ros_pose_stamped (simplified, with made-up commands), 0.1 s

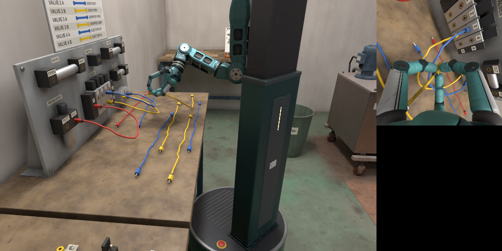R 298 298 943, 36 73 -58, 92 -20 33, 11, tips 0 -14 137, 8 5 140, -16 9 138. Base. Camera -690 864 1290, 71 -56 -42, -62 -78 -2
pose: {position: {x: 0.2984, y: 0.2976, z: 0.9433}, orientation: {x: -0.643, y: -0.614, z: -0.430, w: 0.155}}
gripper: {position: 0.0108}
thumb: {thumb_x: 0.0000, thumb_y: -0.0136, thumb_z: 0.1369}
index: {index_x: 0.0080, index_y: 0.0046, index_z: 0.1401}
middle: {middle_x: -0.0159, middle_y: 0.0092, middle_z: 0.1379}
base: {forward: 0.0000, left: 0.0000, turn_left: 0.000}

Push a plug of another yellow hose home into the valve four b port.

pose: {position: {x: 0.3306, y: 0.3153, z: 0.9518}, orientation: {x: -0.670, y: -0.575, z: -0.429, w: 0.193}}
gripper: {position: 0.0000}
thumb: {thumb_x: 0.0000, thumb_y: -0.0079, thumb_z: 0.1327}
index: {index_x: 0.0068, index_y: 0.0039, index_z: 0.1396}
middle: {middle_x: -0.0109, middle_y: 0.0060, middle_z: 0.1344}
base: {forward: -0.0001, left: 0.0000, turn_left: 0.000}
